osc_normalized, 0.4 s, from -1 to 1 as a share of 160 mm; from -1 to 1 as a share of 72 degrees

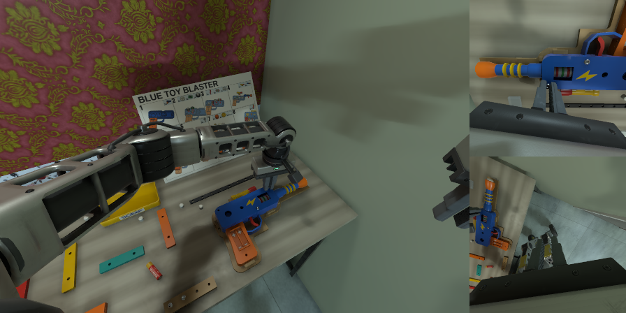R 321 -269 287, 0 0 -100, -26 -97 0, 15. L 494 -11 58, 0 0 -100, -45 89 0, 8. Base. Head 12 45. Camera 119 17 547, 69 15 -71, 21 -98 0

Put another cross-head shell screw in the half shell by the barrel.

[0.000, 0.000, 0.000, 0.000, 0.000, 0.000, 0.72, 0.000, 0.000, 0.000, 0.001, 0.000, -0.633, 0.90, 0.000, 0.000, 0.000, 0.000, 0.000]
